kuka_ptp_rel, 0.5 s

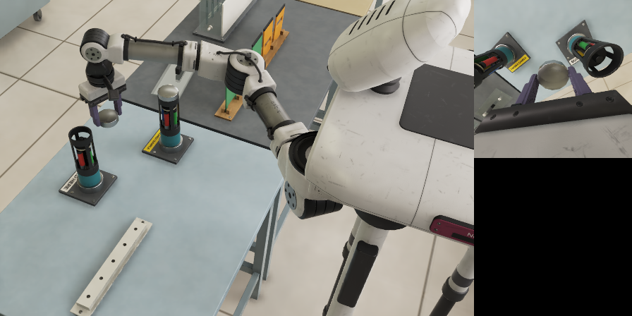R joints 50 97 -86 72 96 -96 -133, 841 -144 216, 0 0 -100, 41 91 0, 58. Torso joints 673. Base. Camera 152 759 1205, 23 -66 -72, -93 -37 5

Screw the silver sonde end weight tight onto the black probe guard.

PTP_REL {A1 -7.79, A2 2.93, A3 2.57, A4 -5.99, A5 1.11, A6 -4.17, A7 -17.91}
GRIP(48.1)
SET_torso({t1 1.3})
